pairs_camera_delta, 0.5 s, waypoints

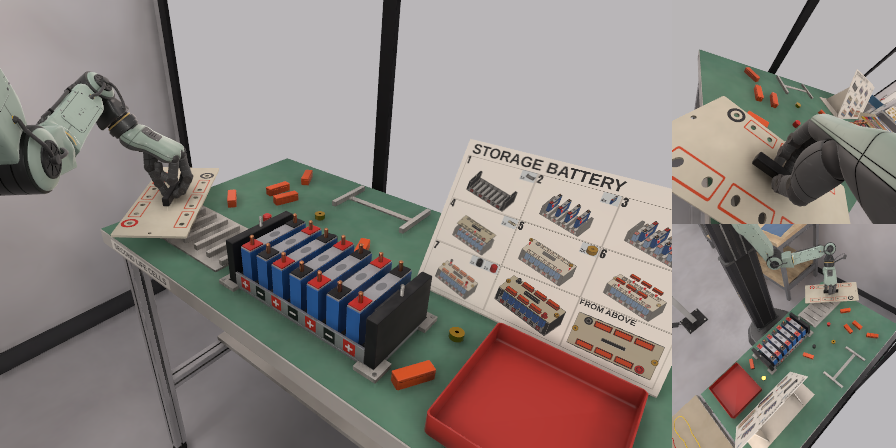R -395 -84 1091, -2 87 49, 100 0 3, 10, tips 20 42 148, 31 71 150, 9 71 150, -14 51 68. Base. Camera 1414, 2 -87 -49

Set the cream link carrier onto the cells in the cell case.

position x=+13 y=-27 z=-28 rotation rx=+0.2 ry=+0.0 rz=+0.0 grip=-10 thumb thumb_x=+3 thumb_y=+27 thumb_z=-11 index index_x=-2 index_y=-13 index_z=-5 middle middle_x=-2 middle_y=-13 middle_z=-6 ring ring_x=+0 ring_y=+0 ring_z=+0
